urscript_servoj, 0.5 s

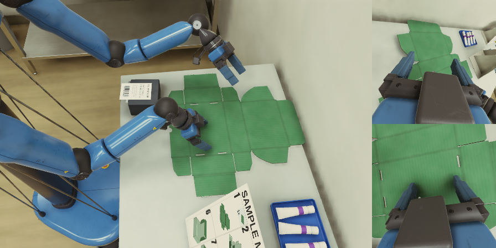R joints -22 13 100 -13 -80 21, 599 -54 901, 58 0 -81, 0 -100 0, 94. L joints 4 31 83 42 -74 -19, 731 112 1020, 58 -61 -53, -46 -79 40, 94. Torso joints 673. Base. Camera 482 -560 1827, 5 51 -86, 100 -9 0
servoj([-0.3907, 0.2242, 1.7489, -0.2252, -1.3966, 0.3631]) # right
rq_move(0) # right
servoj([0.0627, 0.5381, 1.4471, 0.7413, -1.2855, -0.3245]) # left
rq_move(0) # left
set_torso([0.673])
set_base([0.000, 0.000, 0.0000])

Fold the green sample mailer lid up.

servoj([-0.3860, 0.2233, 1.7266, -0.2093, -1.3873, 0.3506]) # right
servoj([0.1033, 0.5630, 1.2707, 0.8945, -1.1164, -0.1936]) # left
